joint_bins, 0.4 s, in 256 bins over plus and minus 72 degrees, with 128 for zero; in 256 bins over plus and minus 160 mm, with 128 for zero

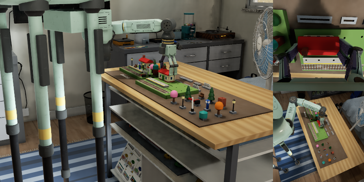R joints -52 97 82 118 80 94 -49, 649 -53 73, 0 0 -100, -30 -95 0, 99. Torso joints 619. Base. Camera -673 -1133 478, 68 67 -29, 70 -71 0

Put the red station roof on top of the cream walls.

128 128 128 128 128 128 128 243 128 128 128 128
